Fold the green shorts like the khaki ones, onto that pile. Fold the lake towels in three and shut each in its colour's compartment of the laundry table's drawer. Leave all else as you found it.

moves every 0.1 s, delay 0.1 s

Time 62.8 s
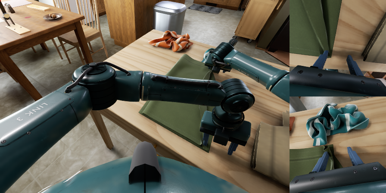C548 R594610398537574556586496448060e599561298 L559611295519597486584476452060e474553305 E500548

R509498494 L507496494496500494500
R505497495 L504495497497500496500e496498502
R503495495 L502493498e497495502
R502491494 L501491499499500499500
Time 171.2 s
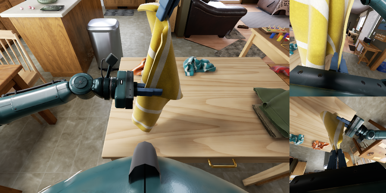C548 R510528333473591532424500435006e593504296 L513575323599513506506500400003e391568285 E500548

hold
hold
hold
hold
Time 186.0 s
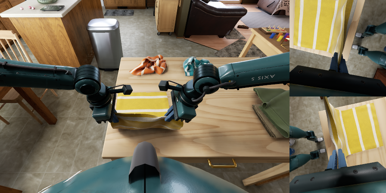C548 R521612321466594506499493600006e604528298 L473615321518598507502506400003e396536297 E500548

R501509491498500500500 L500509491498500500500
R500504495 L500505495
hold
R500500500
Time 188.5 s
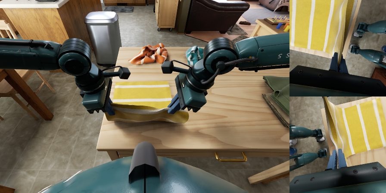C548 R521592318466594504499496600006e608519293 L473595318518598505502504400003e393526293 E500548

Re501511496 Le499510497
Re501510497 L500501500e499509498
R500501500e501509498 Le499508498
Re501507498 Le499506498
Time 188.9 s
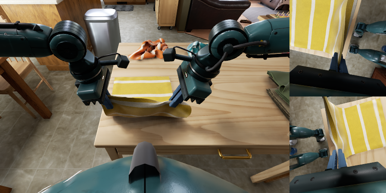C548 R521584318466594503499496600006e609516291 L473587318518598504502504400003e393523292 E500548

hold
Re500503499 Le500503499
hold
hold
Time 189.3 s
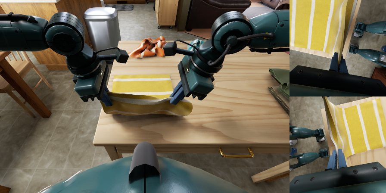C548 R521580318466594504499496600006e609514290 L473583318518598505502504400003e393521292 E500548

hold
hold
hold
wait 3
R500501496 L500500496
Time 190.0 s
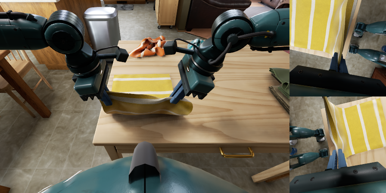C548 R521580318466594503499496600006e609514290 L473583318518598504502504400003e393521292 E500548

R500501490 L500501491499500500500
R500500485499500500500 L500500485498500500500
R500500481498500500500 L501500481
R501500479498500500500 L501501479497500500500
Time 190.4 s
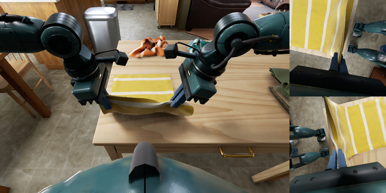C548 R521580313466594503499497600006e609514289 L473583313518598503502503400003e392521291 E500548

R501501480498500500500 L501501480
R501502484497500500500 L501502484497501500500
R501504489497500500500 L502504489496501499500
R501511493496500500500 L502511493495500500500
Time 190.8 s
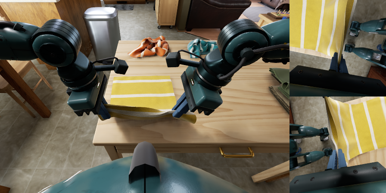C548 R521581305466594499499500600006e612515287 L474584305518598499501499400003e391522290 E500548

R501518496496500500500 L502518496496500500500
R501521499495500500500e498507505 L501521499496500500500e502507506
R501520502495500500500 L500519502495500500500
R500517506496500500500 L500516507495500500500
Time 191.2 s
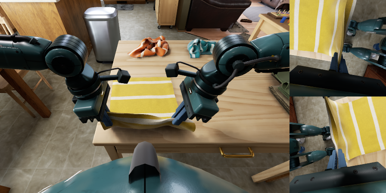C548 R522588305466594493499507600006e611517289 L474591304518598494501493400003e392525292 E500548

R500516511496500500500 L500515510496500500500
R500514514496500500500 L500513513496500500500
R500514515496500500500 L500512515496500500500
R500514514496500500500 L500513514496500500500
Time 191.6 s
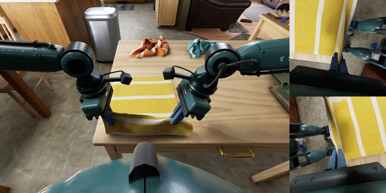C548 R522595309466593488499513599006e609521292 L474597309518598487501487401003e394528294 E500548

R501514514497500500500 L500513514497500500500
R500514514498500500500 L500513514497500500500
R500513514498500500500 L500512514497500500500
R500513514497501500500 L500513514497500500500
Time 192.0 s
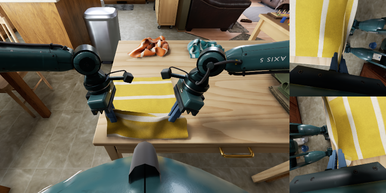C548 R522601315466593483499517599006e606526296 L474603315518597482501482402003e396532297 E500548

R500513515497501500500 L500513514497500500500
R500513515498500500500 L500512514
R500513514498500500500 L500512513498499500500
R500513514498500500500 L500512512498500500500e509504506
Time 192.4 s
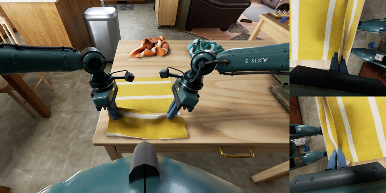C548 R522607322466592480499521598006e603530299 L474608321518596479501478402003e399536299 E500548

R500513515498500500500 L499511512498500500500
R499513515 L500511513498500500500
R500513514498500500500 L500512512498500500500
R500512513 L500510511498500500500
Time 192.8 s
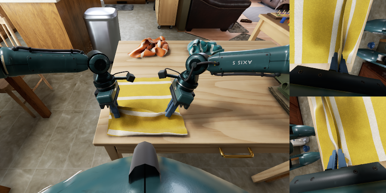C548 R521613328466591477499524597006e599535302 L474614327518595476501475403003e403539302 E500548

R500510512499500500500 L500509509498500500500
R500507509 L500506507
R500505506499500500500 L501504504
R500503503 L500502502
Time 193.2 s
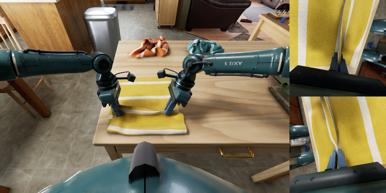C548 R521617333466591475499526597006e596539304 L474618330518595474501473404003e406542303 E500548

L500501501
hold
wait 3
R500499502 L499498501
R500497504 L499497503499500500500
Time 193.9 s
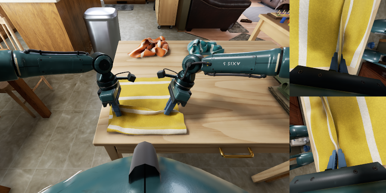C548 R521617333466591475499526596006e595539304 L474618330518595474501474404003e406542303 E500548

R500496506 L498496506
R500496507 L498496508
R499497509 L498496510500499500500
R499499511 L499498510
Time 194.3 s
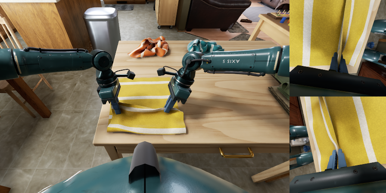C548 R521616335466591475499526597006e595539305 L474616333518595474501473404003e407542304 E500548

R499502511501500500500 L499501510
R500504510 L499504509501500500500
R500504508 L500504508
R500503505 L500503505
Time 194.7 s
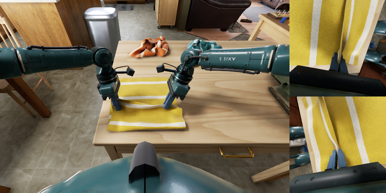C548 R521616340466591476499525597006e592540306 L473616337518595475502474404003e408542304 E500548

R500502502 L500502503
hold
L500500500
hold
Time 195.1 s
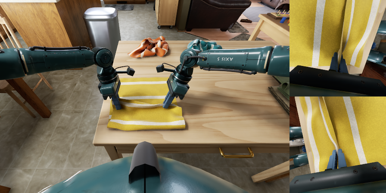C548 R521617341466591476499525597006e591541306 L473617339518595475502474403003e409543305 E500548

R500500501501500500507 L500500500500500500514
R500500502502500500500 L500499501501500500509
R500500502503500500513 L500499502503500500515
R500500504504500500500e501494500 L500499504505500500500
R500500505506500500511 L500499505506500500515e497494499
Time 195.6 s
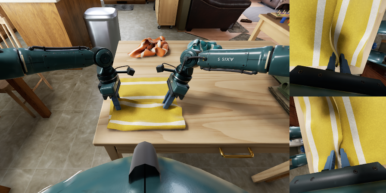C548 R521617342466592478499523597022e592540306 L473617339518596477502476403017e409543305 E500548

R500499506507500500500 L500499506506500500500
R501499506506501500509 L500499506506500500509
R501500505505501500500 L500499505505500500500
R500500503504500500500 L500500503504500500500
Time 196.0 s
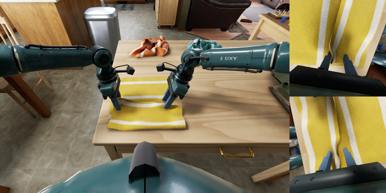C548 R521616344466593487499514599040e593537306 L473616341518597486502485401040e407540304 E500548

L500500502
R500500501
hold
hold
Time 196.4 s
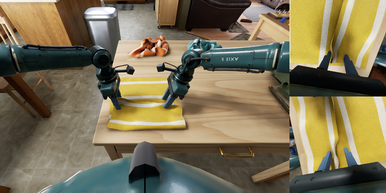C548 R521616345466594490500510599040e593537305 L473616342518598489502489401040e407540304 E500548

R500500502501500500500 L500501503501500500500
R499501505502500500500 L500501507502500500500
R499501509503500500500 L501501511503500500500
R499500512504500500500 L501501515504500500500
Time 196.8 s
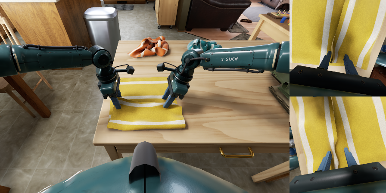C548 R521616346466594491500509600040e593537306 L473616344518598491502490401040e407540304 E500548

R499500514505500500500 L500501518505500500500
R499500517505500500500 L500501520505500500500
R499500519504500500500 L500501521504500500500
R499500519 L500500520e511499505
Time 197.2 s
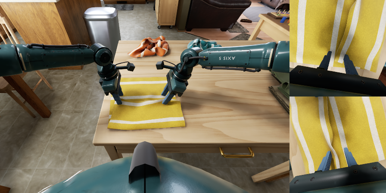C548 R520617352466594498499502600040e591537307 L473617351518598497502497400040e409541305 E500548

R499500519 L499499519501500500500
R499499520 L498499520
R498498518 L498499518
R497496517 L498496517
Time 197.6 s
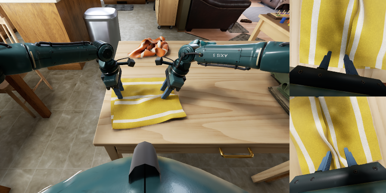C548 R520617360466594499499501600040e586540309 L473618360518598499502499400040e414542307 E500548

R496493516 L497493516
R495491516 L495491515
R495488515 L494488514
R494485513 L493485513
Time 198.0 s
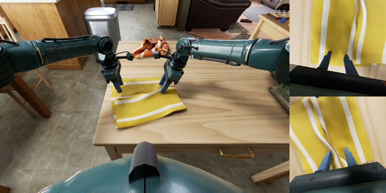C548 R518615367466594499499501600040e581541311 L471615367518598499502499400040e418543309 E500548

R493484511 L494484512
R494485509 L494485509
R495488507 L495489506
R497492504 L497492504
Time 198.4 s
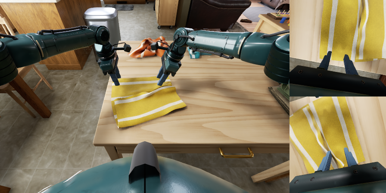C548 R516608372466594499499501600040e575539312 L468608372518598499502499400040e419541309 E500548

R498496502 L499496502
L499498501
L499500500
hold
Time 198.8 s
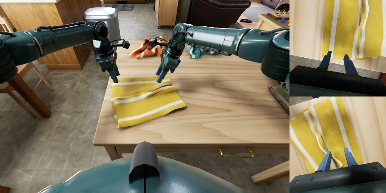C548 R515606374466594499499501600040e574539312 L468606373518598499502499400040e420540309 E500548

hold
B506495501
B514487501
B521481502
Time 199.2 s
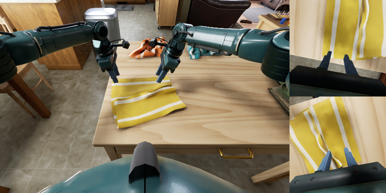C548 R515605374466594499499501600040e574539312 L468606373518598499502499400040e419540309 E500548

B520481502
B513488501
hold
hold
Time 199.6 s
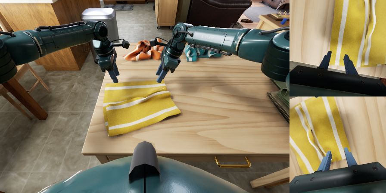C548 R515606373466594499499501600040e573539312 L467606373518598499502499400040e419540309 E500548

hold
hold
hold
hold
R501500502500500499500 L498500502500500501500
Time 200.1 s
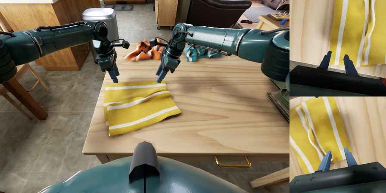C548 R515606373466594499499501600040e574539312 L467606373518598499502499400040e420540309 E500548

R502501504500500498500 L495501504500500502500
R502502506500500497500 L492502505500500503500
R503502508500500497500 L489502507500500503500
R504502509500500496500 L488502508500501504500
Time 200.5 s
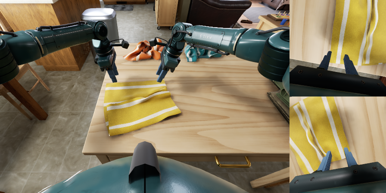C548 R515606375468595499499501600040e572539313 L465607374516599499502499400040e421540310 E500548

R504502509500500496500 L488502508500501504500
R503502507500500497500 L491502506500500503500
R502501505500500498500 L494501505501500502500
L497501503
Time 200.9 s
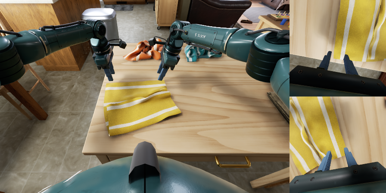C548 R517607379473596499499501600040e566540314 L461607377511599499501499400040e423541310 E500548

hold
hold
hold
R501503501501500499496 L500502499500499500496
R500506501 L499505499
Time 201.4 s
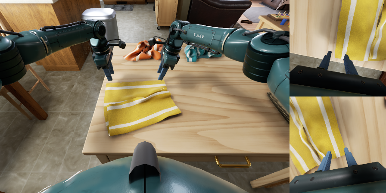C548 R517607379474597499499501600040e565540314 L460608378510600500501499400040e424541311 E500548

R500509502500499499500 L498509499499498500500
R500511503500498499500 L498511499499497501500
R500514504500497498500 L498514498500497501500
R500516504500497498500 L498515498500497500500
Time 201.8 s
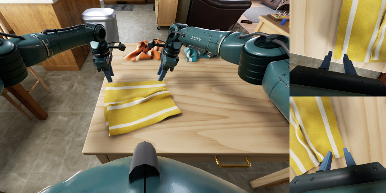C548 R517611380476597499498500600036e562542314 L459611377509600499504499400036e424542310 E500548

R500515504500498498500 L497515498500497500500
R500513504501498498500 L498513499500497500500
R500509503 L499509499500498500500
R500506502500499499500 L499506499
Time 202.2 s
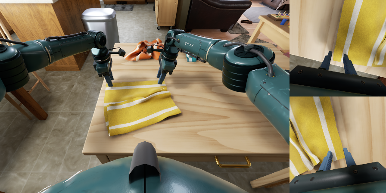C548 R517617382478598499494500600036e555548313 L458617377509600499508499400036e423546310 E500548

R501503501 L500503499500499500500
L499502500
hold
hold
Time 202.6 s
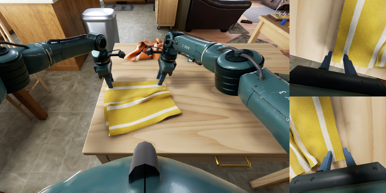C548 R517619382479598498493500600036e551549313 L458619377509600500510499401036e423547310 E500548

hold
R500501500 L501501500
R499503500 L501502500
R499504500 L500503500
R499504500 L500503500
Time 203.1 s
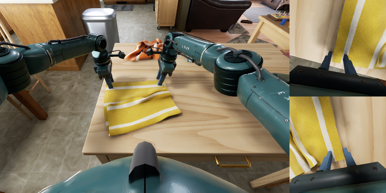C548 R517619382479598498493500600036e551550313 L458620377509600500510499401036e423547310 E500548

R499503500 L500504500
R499504500 L500504500
L500504500
R499503500500500500493 L500504500500500500495
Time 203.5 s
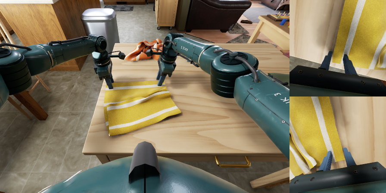C548 R517620383479598498493500600036e549551313 L458620377509600500510499401036e424548310 E500548

R499504499 L500504499
R499504499500500500490 L500504499500500500490
R499504498 L500504499
R499504498500500500490 L500504498500500500494
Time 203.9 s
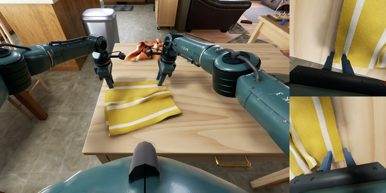C548 R517620382480598499493500600036e550550313 L458620376509600500510499401025e423548310 E500548

R499504497
R500504498500500500490 L500504497500500500493
R500504499500500500490
R500504499500500500490 L499504498500500500496
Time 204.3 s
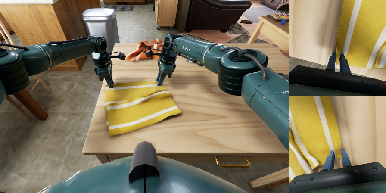C548 R517620381480598498493500600018e553549313 L458620376509600500510499400014e422547310 E500548

R500504498
R500504498500500500494 L498505498500500500497
R500504497 L498504497
L498505498499500500495
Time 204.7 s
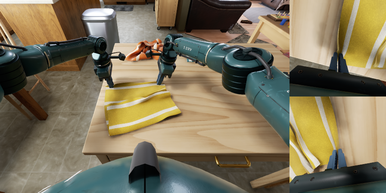C548 R517620380479598499493500600006e555549314 L458620375509600500510499400005e421547310 E500548

R501505498 L498505497
R501504497
R500504497499500499490 L498504498
hold
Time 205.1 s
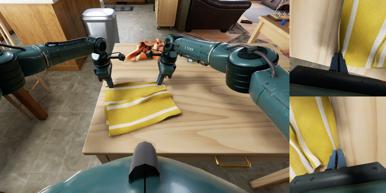C548 R517620380479598499493499600005e558548314 L458620374510600500510499400003e420547309 E500548

R500505499
R500505499500500500500 L499505499
hold
hold
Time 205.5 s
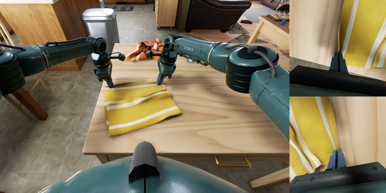C548 R517620380480598499494499600004e558548314 L458620374510600500510499400003e420547309 E500548

R501499498 L499499497500500501500
R501493496500501500500 L499493496500501501500
R501483493500502500500 L499483495501503500500
R502474491501503500500 L500474495502504500500
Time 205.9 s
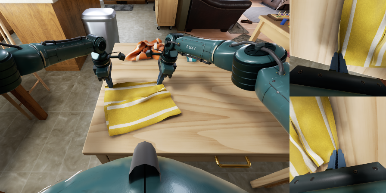C548 R517618378480598499495500600004e561546313 L458618373509600500508499400003e419546309 E500548

R502468490501503500500 L501468494502504500500
R503465490502503500500 L502465493502504500500
R503463490503502500500 L501463492503503501500e487477494
R502463489504501500500 L501464491504502500500e486476493
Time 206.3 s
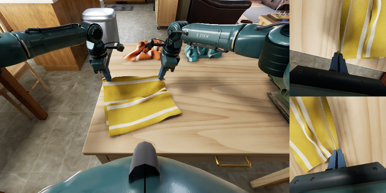C548 R518604374480598503499497600004e571536313 L459604370509600504502503400003e413539307 E500548

R502463488505501500500 L501464491505500500500
R502463488505500500500 L501464492505500500500
R502463488505500500500 L502463492505500500500
R502463489505500500500e514475490 L502464491505500500500
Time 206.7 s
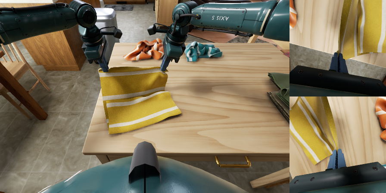C548 R518588369479597510499490599004e580525310 L460588367509599511502511401003e407530303 E500548

R502463489506500500500e513474489 L502464492505500500500
R502463490506500500500 L502464493505500501500
R501463491505500500500 L502463495505500501500
R501463494505500500500 L502462496506501500500
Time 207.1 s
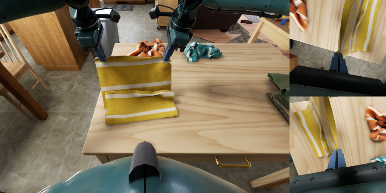C548 R519572364479596518500481598004e586515305 L461573363508598518502518402003e403523300 E500548

R501463496506500500500 L502462498506501500500
R501462498506500500500 L502462499506500500500e500482494
R502462500507500500500 L502462500507500500500e500481493
R502462501507500500500 L501462500507500500500
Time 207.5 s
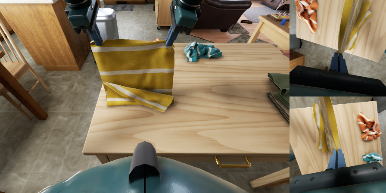C548 R520556363479594526500473596004e589507300 L462556362509596527501527404003e402516297 E500548

R501462500508500500500 L501462501508500500500
R501461501508500499500 L501462502508500500500
R501461501508500499500e499482489 L501462501508500500500
R500461501508500500500e498483489 L501461501508500500500
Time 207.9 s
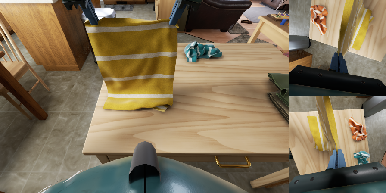C548 R520537363480590538500461592004e589499295 L462538363509592539501539408003e403508294 E500548

R500460502508500500500e498486491 L501460501508500500500
R501460503507499500500e496487492 L501461501508500500500
R501461503508500500500 L501461502508500501500
R500462503508500500500 L501461503508500500500e507484494
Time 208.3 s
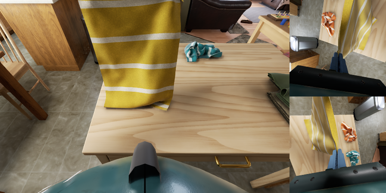C548 R521522364479586546499452588003e588494292 L462523363509587548501548412003e404503292 E500548

R500464504507500500500 L500464503507500500500e507484494
R500469503506500500500 L500469503506500500500
R500477503505500500500 L500477503505500500500
R500484502504500500500 L500484502
